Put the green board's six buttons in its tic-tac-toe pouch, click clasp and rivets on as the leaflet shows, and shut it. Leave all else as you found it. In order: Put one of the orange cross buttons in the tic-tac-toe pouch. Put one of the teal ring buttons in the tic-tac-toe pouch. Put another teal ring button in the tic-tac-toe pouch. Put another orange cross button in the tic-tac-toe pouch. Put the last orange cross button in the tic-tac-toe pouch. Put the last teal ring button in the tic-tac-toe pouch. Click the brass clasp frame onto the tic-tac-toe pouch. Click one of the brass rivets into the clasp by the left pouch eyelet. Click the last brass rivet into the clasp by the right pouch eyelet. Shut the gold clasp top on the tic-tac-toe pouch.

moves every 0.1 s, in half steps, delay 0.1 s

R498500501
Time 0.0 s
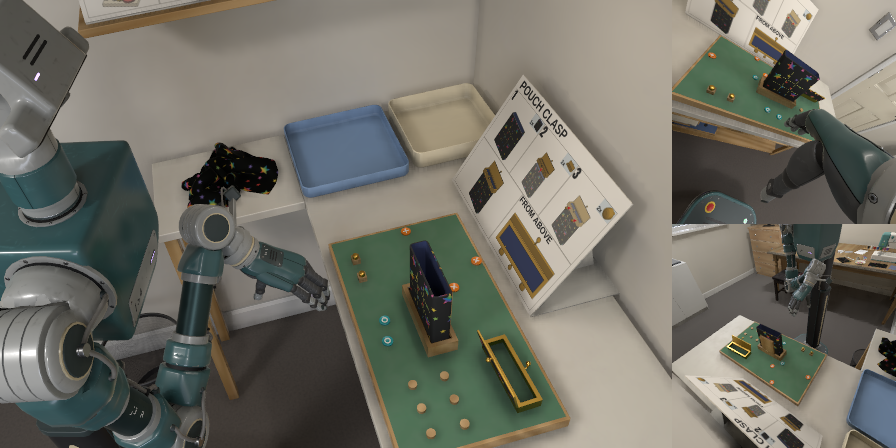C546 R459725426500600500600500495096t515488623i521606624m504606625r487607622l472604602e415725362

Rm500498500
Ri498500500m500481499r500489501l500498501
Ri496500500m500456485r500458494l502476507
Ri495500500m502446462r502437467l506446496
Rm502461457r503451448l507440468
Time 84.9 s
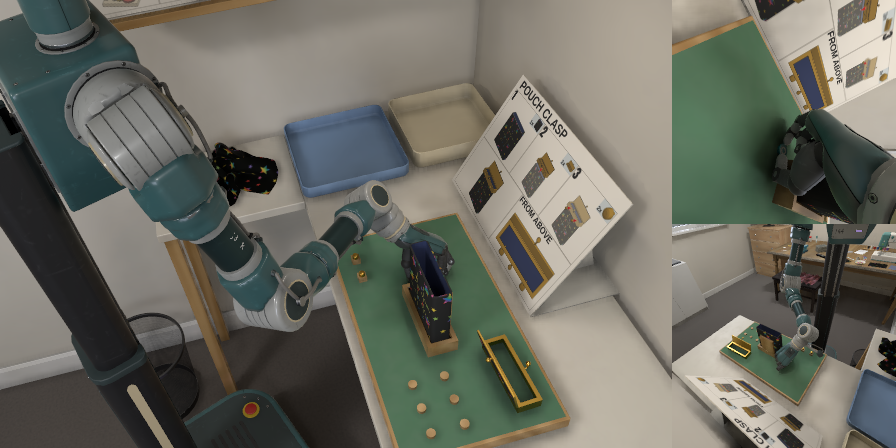C546 R525759455509588454598500518008t518530607i518562608m507545565r490542558l478541552e457695402

R497488504m500499502r500500502l500499502
Rm500499502r500500501
hold
hold
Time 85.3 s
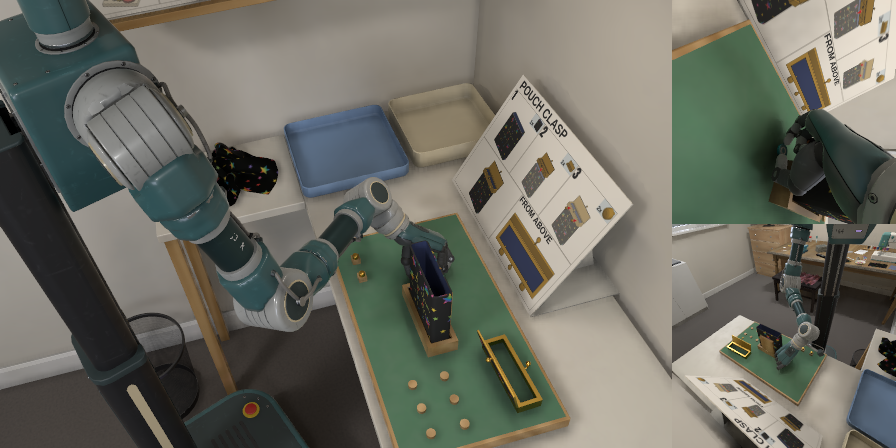C546 R525757455509588454598500518008t518530606i518562608m507544568r490542560l478540554e457695402

R496492505
R495484507
R494474510500502500500e507496501
R492466511
R491456517502504499500
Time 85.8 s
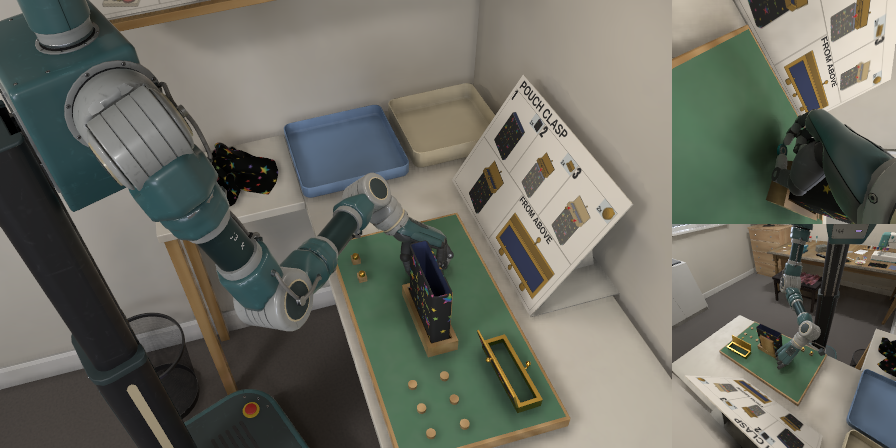C546 R524754456508588454598500518008t518530606i518562608m507544568r490542560l478540554e457695402

R489450522504506500500
R489436522507512501500
R489426518512518500500
R492420511515524498500
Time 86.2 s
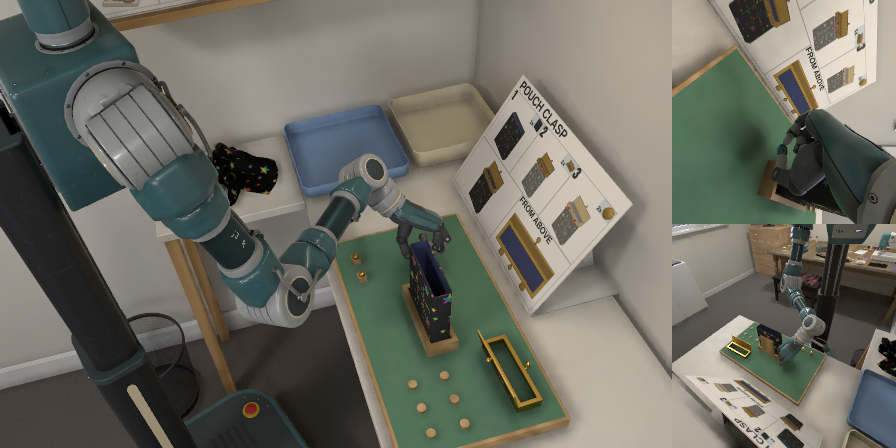C546 R523744460506590456599500513008t518530606i518562608m507544568r490542560l478540554e457695404

R492420507518528499500
R492418507518530499500
R491418505518530499500i501496498m500500499
R491420505518528499500t500503499i501495498r500500499l501500499e508496526
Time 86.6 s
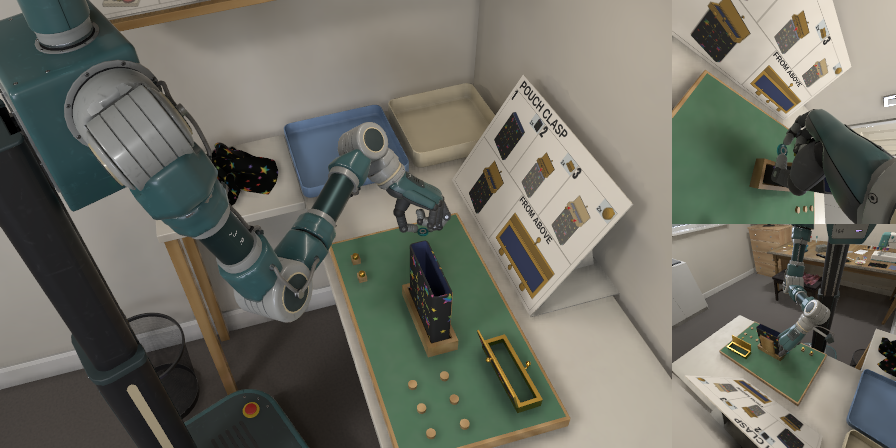C546 R521728462500594467600498494008t518530606i518562608m507544568r490542560l478540554e456695407

R494426497518528499500i501494498m500501498l501501499
R495444475515528498500m500501498r500501498l500501498
R498466451512528498500
R500486431509526495500m500500499
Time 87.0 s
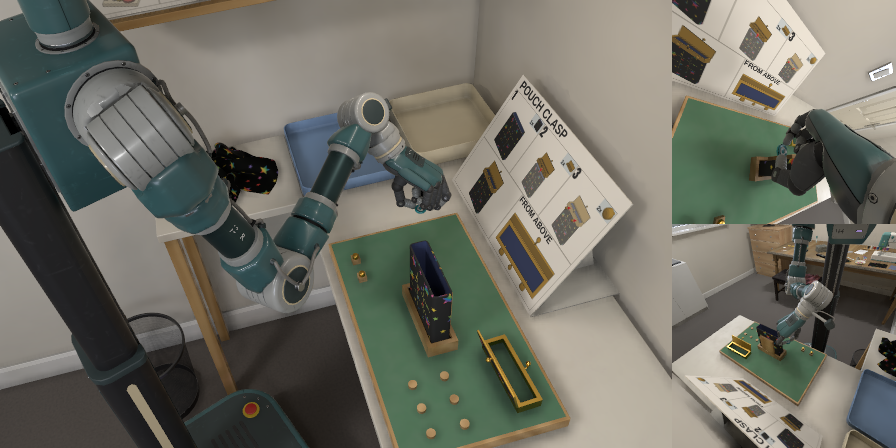C546 R520714462495598480597499475008t518530607i518562608m507544566r490542559l478541553e456695411

R504494422510526494500i501495498
R505498419510526494500t499502498i500496498m500500501l501500501
R504498417509526495500r500499501l501499501
R502500418509526495500m500500502r500499502l501499502
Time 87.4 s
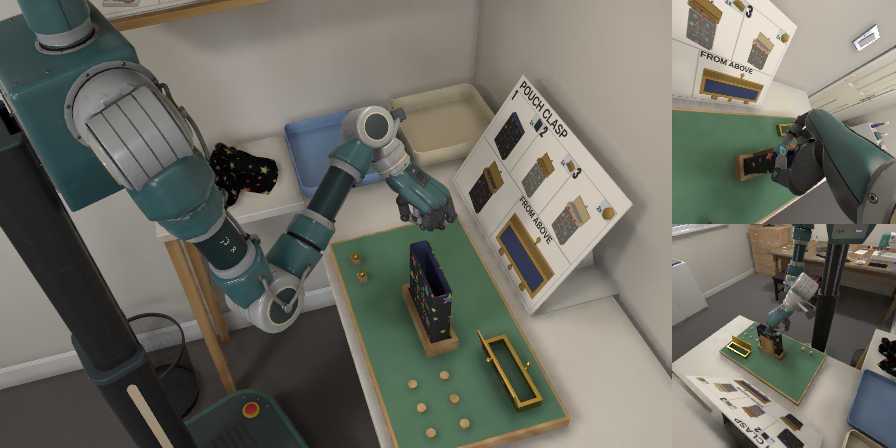C546 R521712447496599489590499457008t518530607i518562608m507544565r490542558l478541553e452697403

R500500419509524495500
R500500422508524493500
R500500427508522493500e479500459
R500506443507518496500
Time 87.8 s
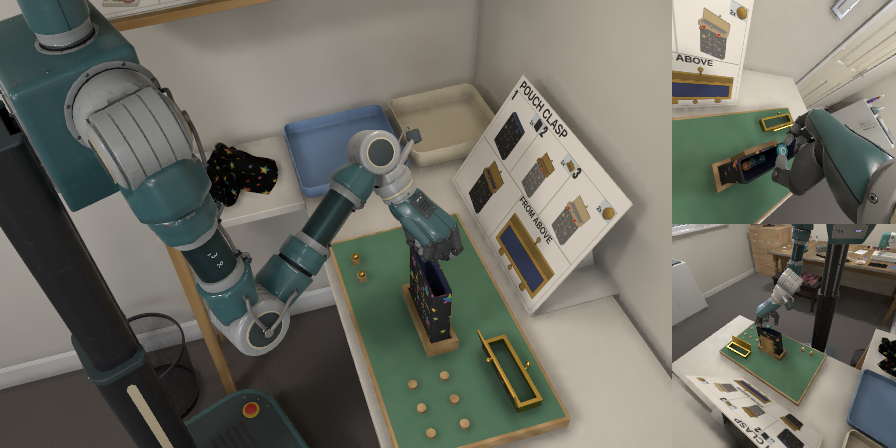C546 R522712431498600496581499442008t518530607i518562608m507544567r490541560l479540554e447698395

R500514459505514497500
R499522478
R498524492
R497520499
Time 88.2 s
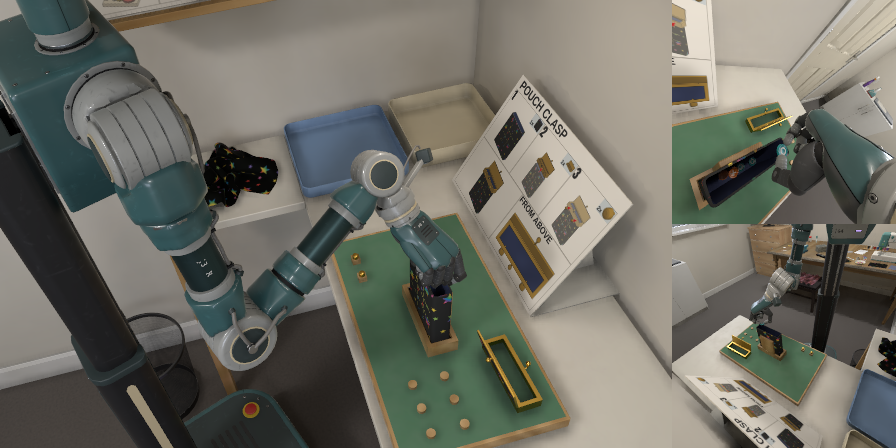C546 R522715421500600500575500434008t518530607i518562608m507544567r490541560l479540554e443698390

R498512501
hold
hold
hold
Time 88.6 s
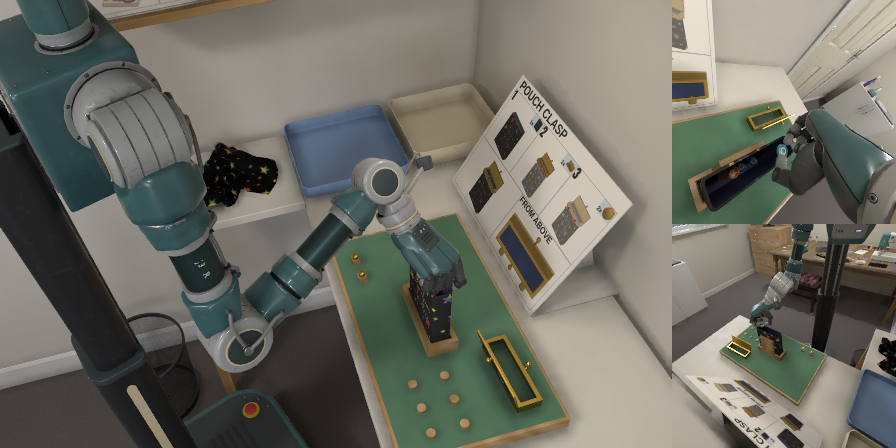C546 R523718421500600500575500434008t518530607i518562608m507544567r490541560l479540554e442698389

Rt500501500i501498499
Rt500500501i500499500
Rt500499500i500501500
Rt500498500i499502500
Rt500497499i499505500m500500501r500500501
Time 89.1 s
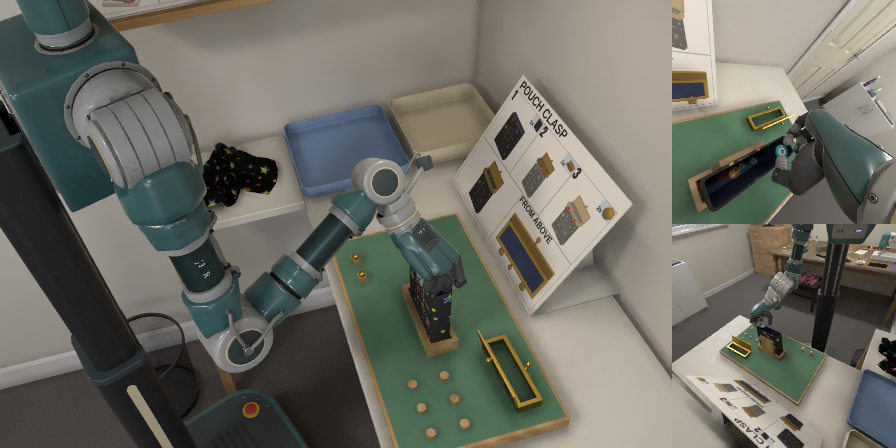C546 R523718421500600500575500434009t517529607i518562608m507544567r490541560l479540554e442698389

Rt499493499i499508499m500499504r500500502l500500502
Rt499495499m500499505l500498503
Rm500500505r500500502
Ri500501500r500500502l501499502
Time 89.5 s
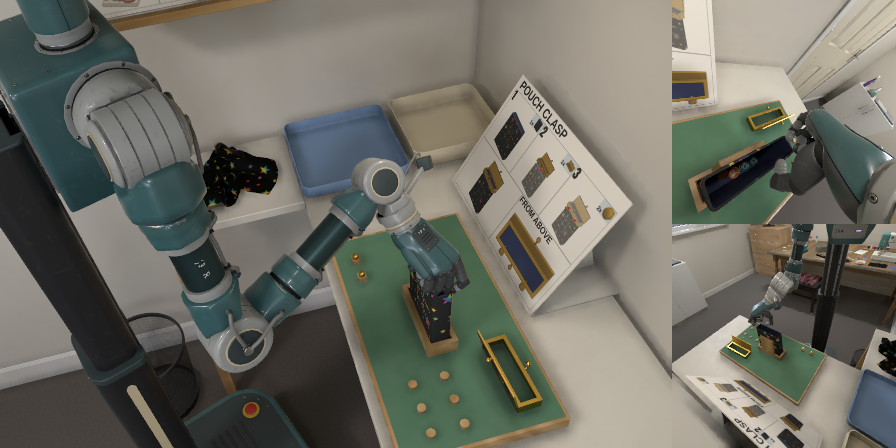C546 R523718421500600500575500434018t517523606i517570607m507543572r490541562l478539557e442698389

Rr500500502
Rr500500502l500500501
Rl500501501
Rr500499501
Rr500499501
Rr500499501l500500501
Rt500497500i500503500m500500501
R504494495500500496500t499492502i499509501
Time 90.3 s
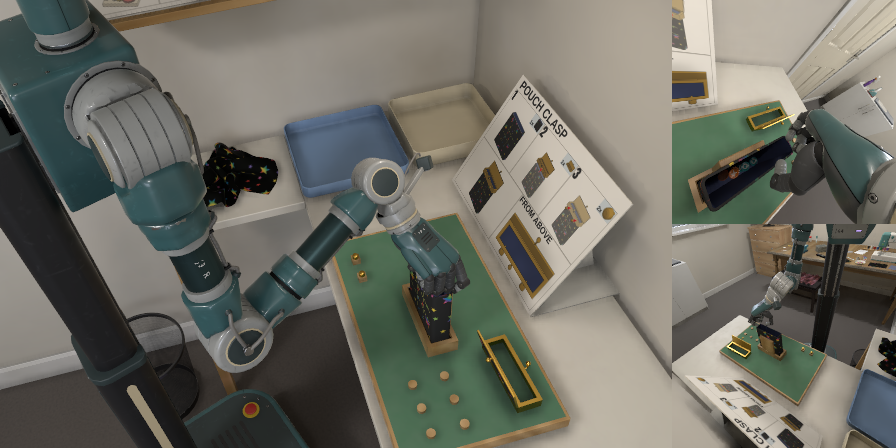C546 R523718421500600500575500434019t517523606i517571607m507544574r490540566l479539559e442698389

R514486488499498489500t498487509i498513509
R525478479496498481500t499486515i499516518e493498488
R531472473495496475500t501483514i499513514e484500493
R541466470496494468500t502482508i500514506e485498481
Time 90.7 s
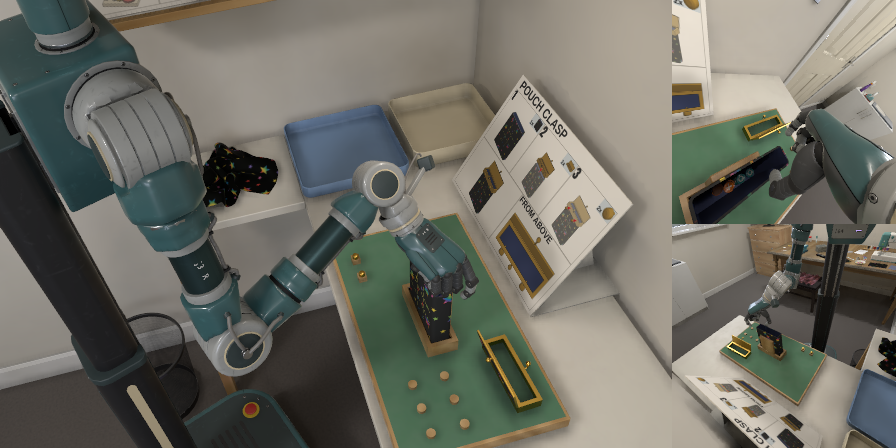C546 R527715418509600498576492435044t515508619i515589623m507544574r490540566l478539560e441698387

R548462466495492464500t501484502i500512500
R551466464493490463500i501511499
R549470465492488461500t498495499
R547472469490486462500
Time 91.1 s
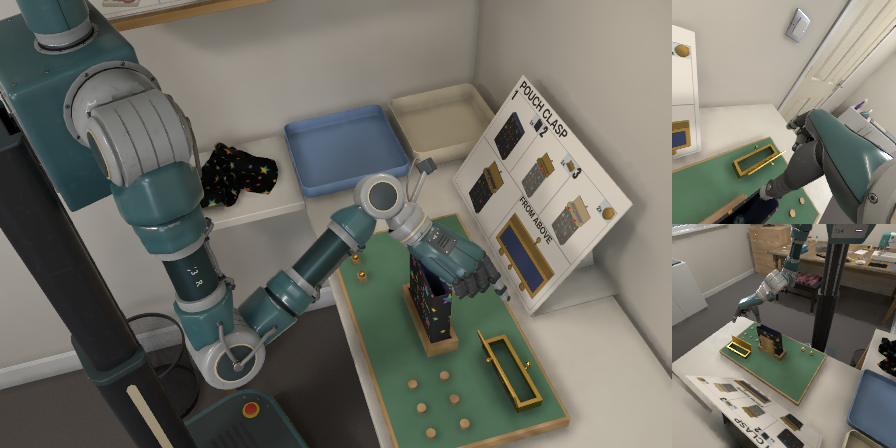C546 R538708411532595495575471441070t517489623i515605624m507544574r490540566l478539560e440697382

R543470471490486462500i500501500
R540464477489484465500
R537462484488482466500
R537458488488482466500
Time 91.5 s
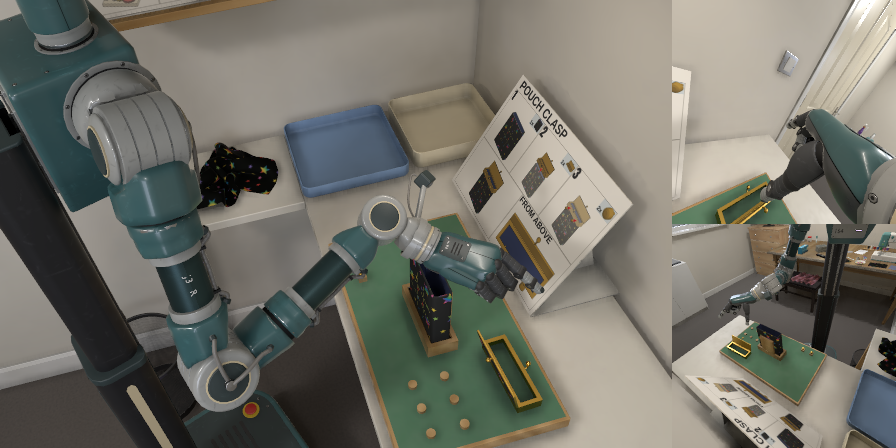C546 R548701406555583493571449451072t515488623i516605624m507544575r490540566l478539560e439693371

R535460489486480467500
R532456496485478469500
R528456500483476470500
R524454505484476472500
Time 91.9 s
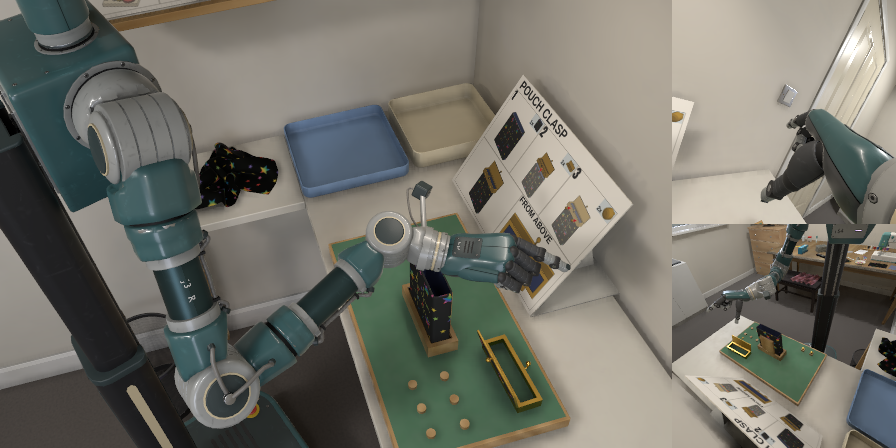C546 R556692404573568495563430468072t515488623i516606624m507544575r490540566l478539560e440689363

R521458509484476475500
R520462514482474476500
R518466520480472477500
R515470522481472479500
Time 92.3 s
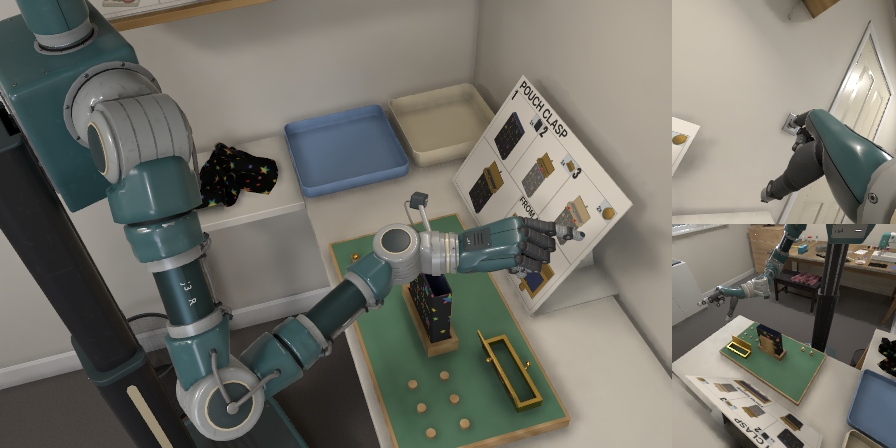C546 R562684406584554501554417488072t515488623i516606624m507544575r490540566l478539560e443685356

R512472525480472481500
R509480527479470484500
R505484529479468487500
R503488530477468488500
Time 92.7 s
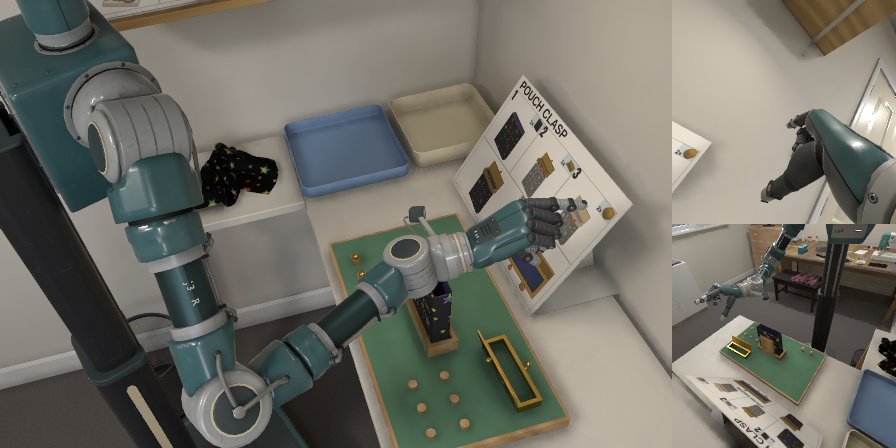C546 R565679412589544512543410510072t515488623i516606624m507544575r490540566l478539560e447681351

R504492532477470488500
R502500531476470490500
R500508532476468495500
R499512531476468498500
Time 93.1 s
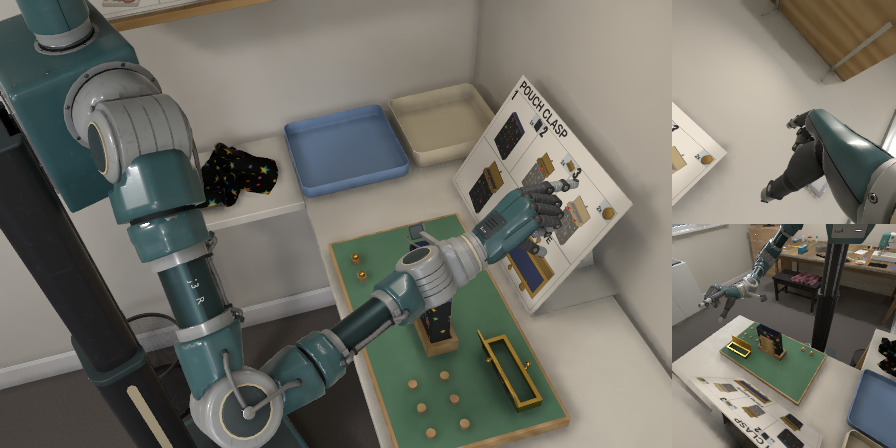C546 R566678418588541524532411534072t515488623i516606624m507544575r490540566l478539560e451676347

R499512531476468498500
R497516527476468498500
R496522525475470500500
R492526523474470503500
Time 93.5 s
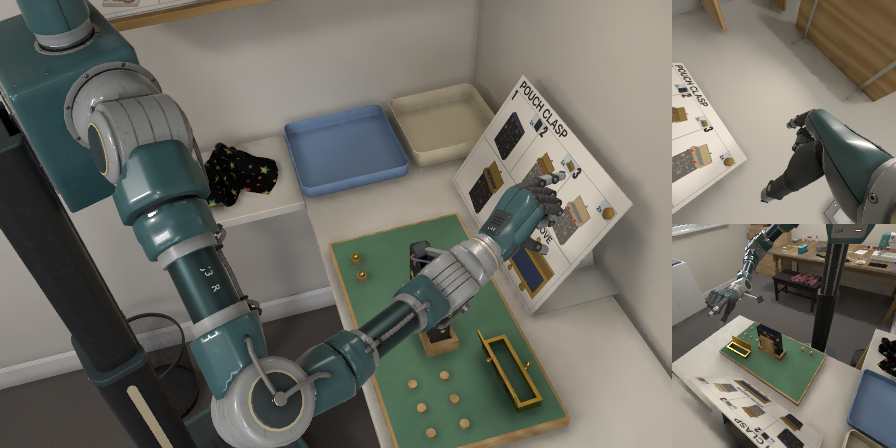C546 R566682424582545535521419554072t515488623i516606624m507544575r490540566l478539560e462663339

R491528521475470505500
R490530515473470506500
R491536508473470509500
R490538503474472510500
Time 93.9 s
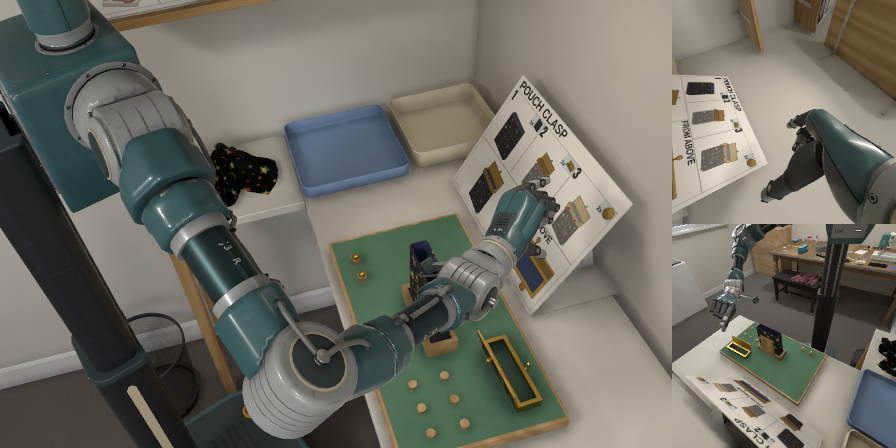C546 R565689428572555542511431572072t515488623i516606624m507544575r490540566l478539560e475646337

R491540500474472510500
R488538495473474513500
R487538489472474516500
R487538485473476517500
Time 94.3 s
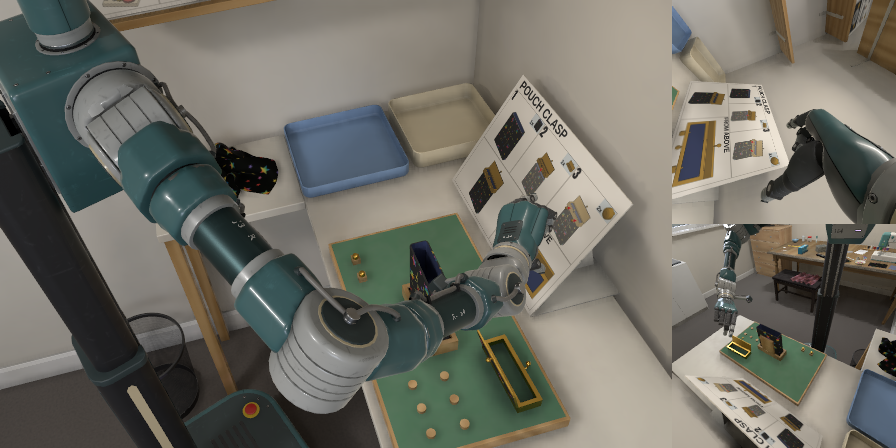C546 R563698428559568543501446584072t515488623i516606624m507544575r490540566l478539560e483636339

R487540482473476517500
R486540480471476518500
R486538476472476520500
R488532470472480523500
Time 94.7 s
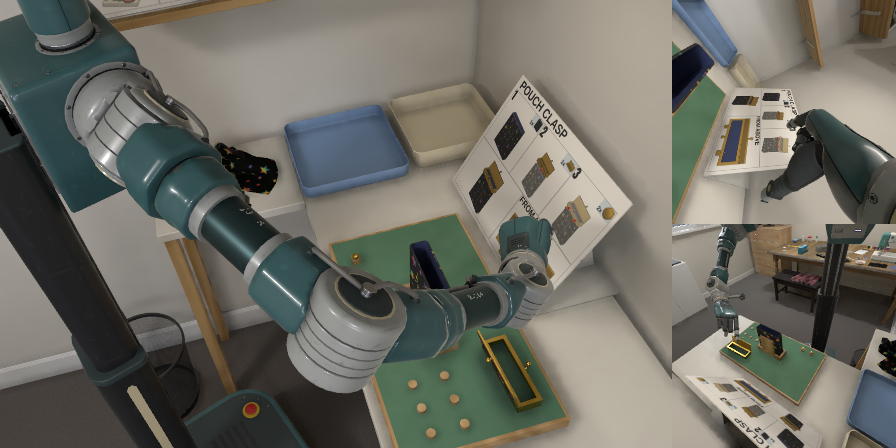C546 R561706424543582537491463592072t515488623i516606624m507544575r490540566l478539560e488632342

R488528463472482523500
R487526461472482523500
R489524460473482525500
R489518460474484526500
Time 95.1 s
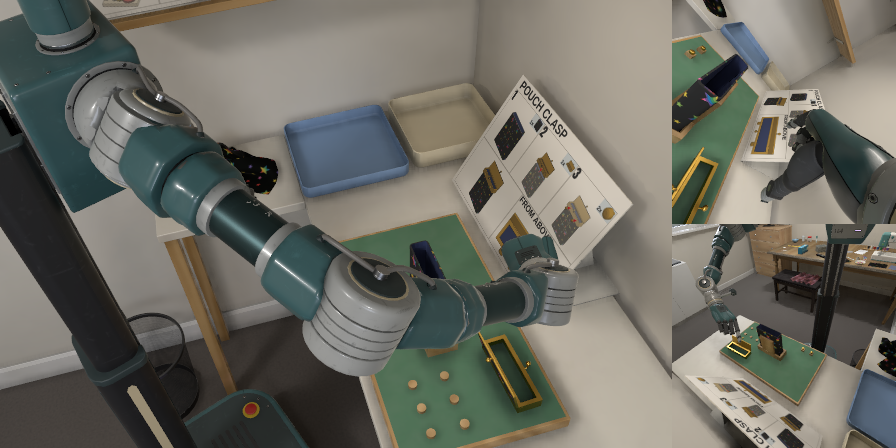C546 R558713415525594525483479596072t515488623i516606624m507544575r490540566l478539560e492631346

R489510460475486528500
R486504459475488528500
R486500459476490527500
R489500465479492523500
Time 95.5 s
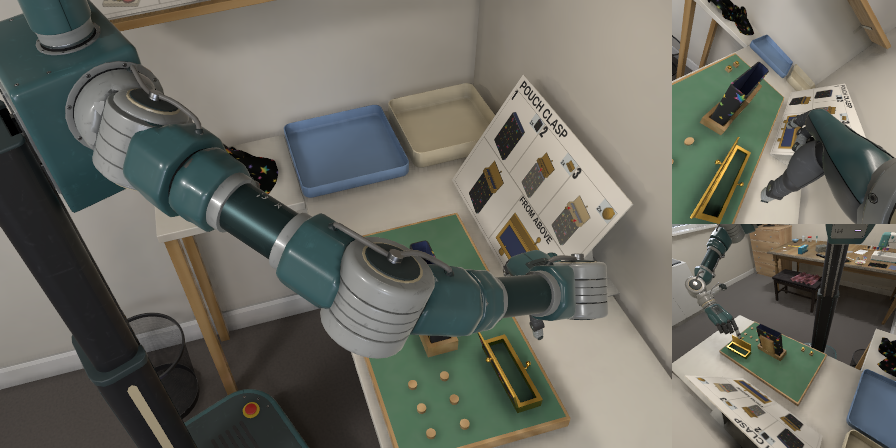C546 R556716406504599510477492597072t515488623i516606624m507544575r490540566l478539560e496631351

R491498473483494519500
R492500482487494514500
R495498487492496509500
R494498494
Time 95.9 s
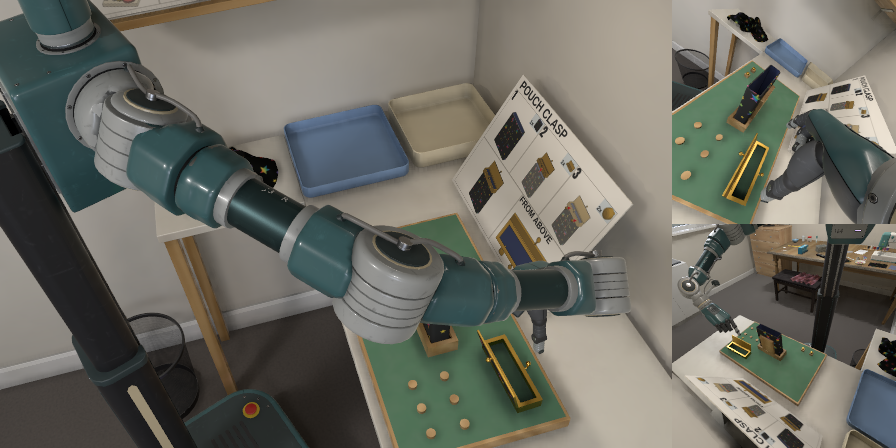C546 R554716401492600499473499596072t515488623i516606624m507544575r490540566l478539560e499632355

hold
R496500500498500501500
hold
hold
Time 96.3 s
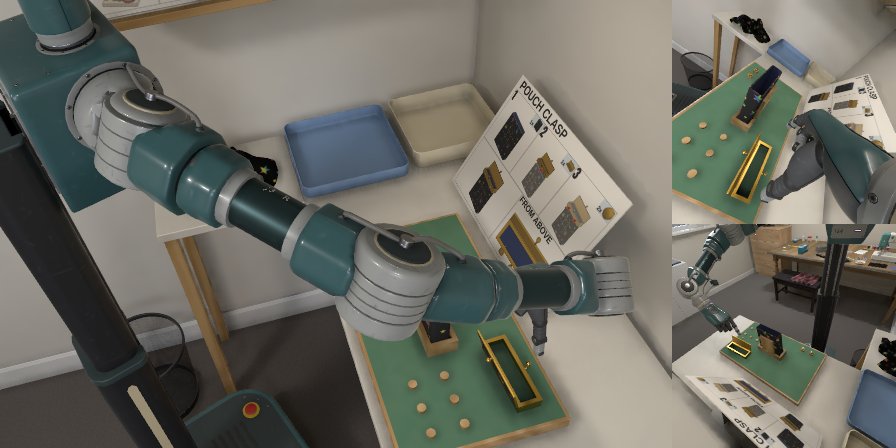C546 R554716400490599497473500596072t515488623i516606624m507544575r490540566l478539560e499632357

hold
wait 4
Rt500497499i500504498m499501504r500500501
Rt499489495i502513494m498512524r499502514l501499504
Rt499482490i504516490m497545539r497524541l499507529
